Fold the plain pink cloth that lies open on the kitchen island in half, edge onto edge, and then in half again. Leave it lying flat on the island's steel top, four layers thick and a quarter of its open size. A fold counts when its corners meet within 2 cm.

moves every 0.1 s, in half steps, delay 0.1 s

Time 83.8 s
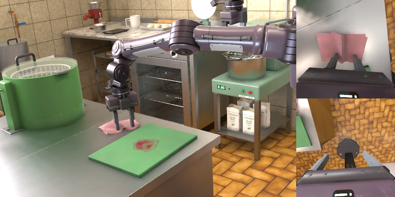C520 R573581594500600500568500574110e653493608 L465646571500600501593500536040e523557527

L502510496498500500500
L502500496
L502488496
L494486497
L490486499
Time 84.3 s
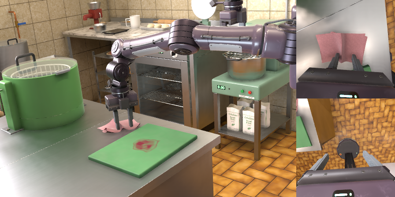C520 R572581594500600500568500574110e653493608 L464644571500600500593500536040e524557528

L496492498
hold
hold
L504498498
L504498498500500500507
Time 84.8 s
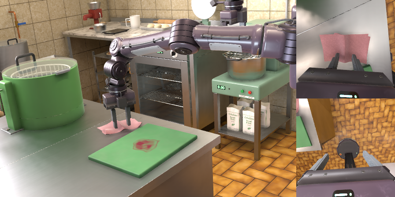C520 R572581594500600500568500574110e653493608 L463644571500600500593500536040e524557530

hold
hold
hold
hold
L506502497500494500500
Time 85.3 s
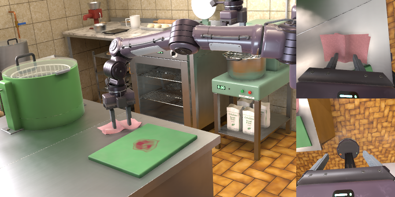C520 R572581594500600500568500574110e653493608 L463643571500600500593500536047e524557530

L508508497500490500500
L508512497500492500500
L506512497
L504510498
L504512498
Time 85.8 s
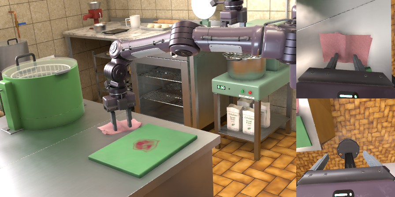C520 R573581594500600500568500574110e653493608 L463646571500600500591500541047e524559530

hold
L504512498500500500490
L504512498500500500490
L504512498498500500490
hold
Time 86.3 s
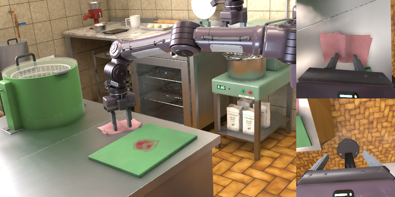C520 R573581594500600500568500574110e653493608 L463646571500600500591500541038e524559530

L506512497500502500490
L506512497500502500490
hold
hold
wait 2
L504512498498500500508
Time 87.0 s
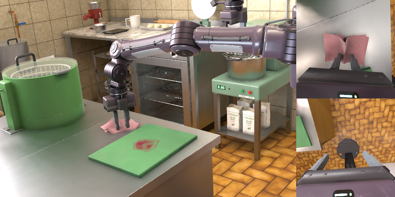C520 R573581594500600500568500574110e653493608 L463646571500600501591500541029e524559530

hold
hold
hold
hold
L506512497
L506512497500500500508
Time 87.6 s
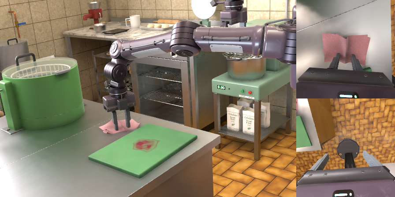C520 R572581594500600500568500574110e653493608 L463646571500600500591500541036e524559530

hold
hold
hold
L506512495498500500507
hold
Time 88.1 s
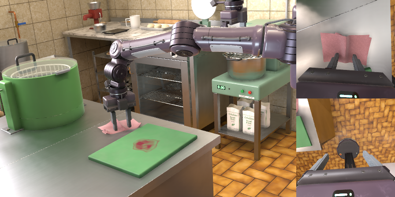C520 R573581594500600500568500574110e653493608 L463646571499600501591500541049e524559530

hold
hold
L506506497
L506494497
L506480497498502500515
L506468497
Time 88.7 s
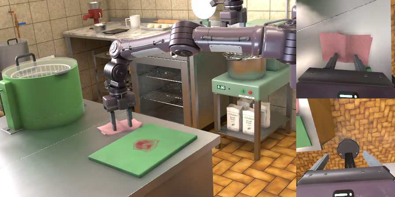C520 R572581594500600500568500574110e653493608 L463644571500600500591500541051e524558529

L506468497500500500500
hold
hold
L506500499
hold
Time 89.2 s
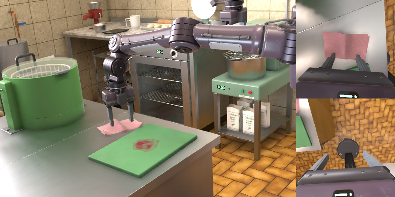C520 R572581594500600500568500574110e653493608 L463640571500600500591500541065e524556529

hold
hold
hold
hold
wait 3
L499500514504506502493
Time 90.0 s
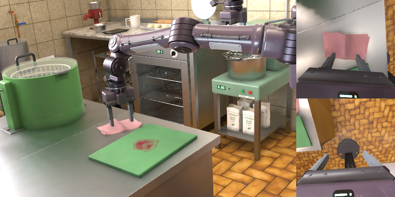C520 R572581594500600500568500574110e653493608 L463640571500600500591500541065e524556529

L493502529508512503500
L489502533511516505500
L489502531511516505500
L494504521508512503500
L499506512506508501500
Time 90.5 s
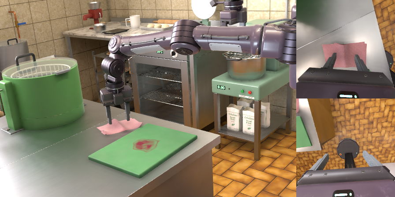C520 R572581595500600500568500574110e653493608 L459642579498600508596500529058e526559534

L502512504504504502500
L506518499
L506518497
L506514499500500500507
L506510497e503506508
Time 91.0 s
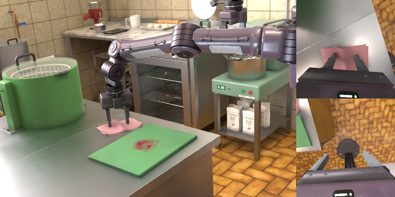C520 R573581594500600500568500574110e653493608 L459645580497599510596500527058e526561535

Le501506506
hold
hold
L508510497
L508510497500500498506
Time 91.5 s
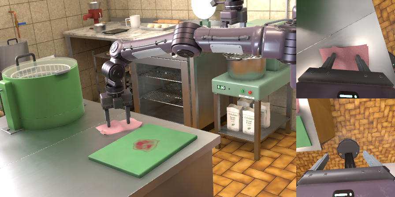C520 R573581594500600500568500574110e653493608 L458645580496599510596501527065e526561535

hold
L506506497
L506494497
L508478495500500498495
L509474493500498498500
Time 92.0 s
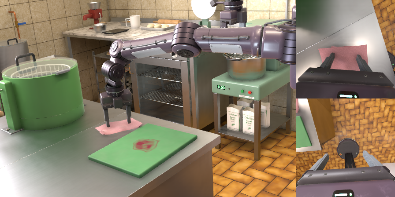C520 R572581595500600500568500574110e653493608 L458644580497600509596500527071e526559535

L513478489498496498495
L520486478492490499500
L523490469490486499500
L524494463490486497500
L522496463490488497500
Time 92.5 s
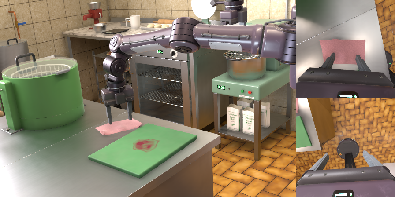C520 R572581594500600500568500574110e653493608 L462640574498600503593500536066e524555529

L518498478
L509498493498498498500
hold
hold
L508514501
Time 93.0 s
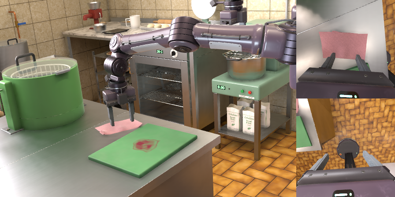C520 R572581595500600500568500574110e653493608 L463640571500600500592500539066e524555528

L510526503500498500500
L508526501
L504518502
L504514500
L506512499
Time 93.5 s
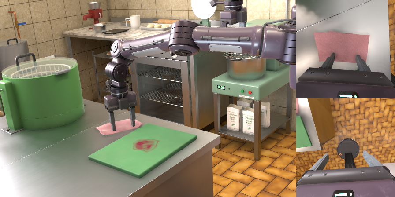C520 R572581594500600500568500574110e653493608 L464646572500600500592500540066e524558529

hold
L506514497498500500490
L504514498498500500490
L506514497498500500490
hold
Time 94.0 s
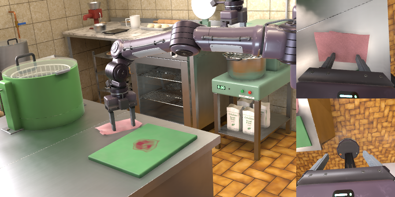C520 R573581594500600500568500574110e653493608 L464646572500600500592500540064e524559530

L504514498
hold
L504514498498500502493
hold
hold
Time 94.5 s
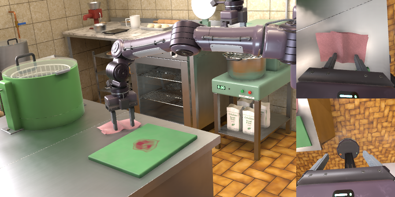C520 R573581594500600500568500574110e653493608 L464646572500600501592500540056e524558529

hold
L502512496
hold
L502512496498500500490
L502512496498500500490
hold
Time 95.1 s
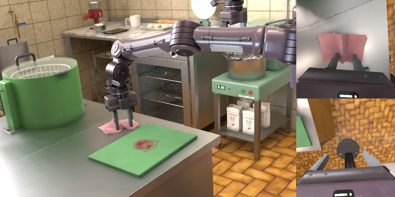C520 R573581594500600500568500574110e653493608 L464646572500600501592499540040e524559530

hold
hold
L504512496498500502493
hold
hold
